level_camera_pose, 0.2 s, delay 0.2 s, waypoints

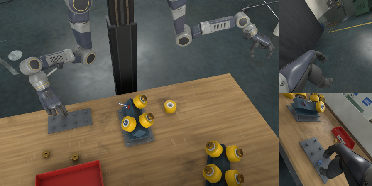R -362 818 588, 0 100 0, 64 0 -77, 37, tips 15 21 124, 24 73 125, 6 73 125, -10 40 66, -21 39 60. L 665 789 946, 20 97 -14, -94 23 26, 62, tips 15 -8 124, 24 -85 125, 6 -85 125, -10 -40 67, -21 -39 59. Base. Camera 870, 0 76 65, 100 0 0
R410704397500600500564500423037t500500500i500500500m500500500r500500500l500500500 L666697486520597486406523526062t500500500i500500500m500500500r500500500l500500500 B500500500

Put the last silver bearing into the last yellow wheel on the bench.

R410707397500600500564500423037l499500499 L666697486520597486406523526061i500501500
